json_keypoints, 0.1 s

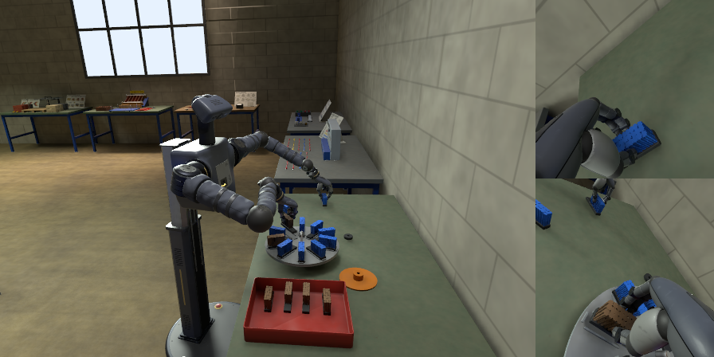R 372 116 937, 0 0 -100, 67 74 0, 17, tips 15 31 124, 23 63 125, 6 63 126, -10 40 61, -21 39 56. L 468 598 863, 0 0 -100, -96 -28 0, 17, tips 15 -31 124, 24 -62 125, 7 -62 125, -10 -41 61, -21 -39 55. Base. Camera 761 -1270 1645, -31 89 -33, 95 32 -3
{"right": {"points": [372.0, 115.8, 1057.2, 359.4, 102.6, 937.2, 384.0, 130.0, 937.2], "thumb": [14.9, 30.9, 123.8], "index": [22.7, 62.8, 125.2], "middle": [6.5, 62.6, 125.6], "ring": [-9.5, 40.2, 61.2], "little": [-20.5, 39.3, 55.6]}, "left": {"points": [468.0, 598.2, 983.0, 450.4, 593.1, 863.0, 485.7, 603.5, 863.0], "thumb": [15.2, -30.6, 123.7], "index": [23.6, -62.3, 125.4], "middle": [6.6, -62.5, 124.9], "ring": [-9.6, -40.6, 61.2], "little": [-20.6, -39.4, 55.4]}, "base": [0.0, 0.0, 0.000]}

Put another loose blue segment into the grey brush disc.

{"right": {"points": [379.4, 90.6, 1093.3, 371.6, 83.1, 973.3, 386.6, 98.8, 973.4], "thumb": [18.9, 63.9, 108.9], "index": [20.9, 44.3, 118.3], "middle": [5.4, 43.7, 116.6], "ring": [-9.6, 40.3, 59.5], "little": [-20.7, 39.3, 54.3]}, "left": {"points": [462.0, 562.2, 1000.2, 451.3, 561.1, 880.2, 473.0, 563.3, 880.2], "thumb": [19.2, -64.1, 108.2], "index": [20.3, -41.9, 117.1], "middle": [5.2, -44.3, 115.8], "ring": [-9.6, -40.6, 58.3], "little": [-20.1, -39.8, 54.4]}}
